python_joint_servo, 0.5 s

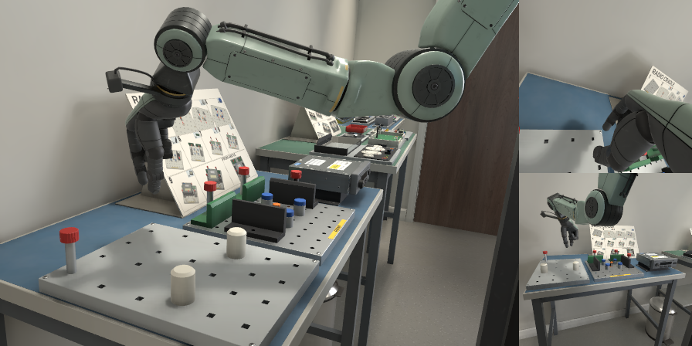R joints 24 22 82 -32 -85 56, 590 -335 958, -2 0 -100, 11 -99 0, 19, tips 19 29 149, 20 83 150, 8 52 90, -13 48 80. Torso joints 789. Base. Camera 737 384 1157, -44 -87 -24, -90 44 5
arm.servo_j([0.419, 0.381, 1.437, -0.556, -1.481, 0.985])
arm.gripper.move(0.019)
arm.move_thumb(0.019, 0.029, 0.149)
arm.move_index(0.020, 0.083, 0.150)
arm.move_middle(0.008, 0.052, 0.090)
arm.move_ring(-0.013, 0.048, 0.080)
torso.move(0.789)
base.move(0.000, 0.000, 0.000)

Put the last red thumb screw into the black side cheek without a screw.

arm.servo_j([0.327, 0.480, 1.271, -0.385, -1.226, 0.669])
arm.gripper.move(0.020)
arm.move_middle(0.008, 0.053, 0.090)
base.move(0.000, 0.000, 0.001)
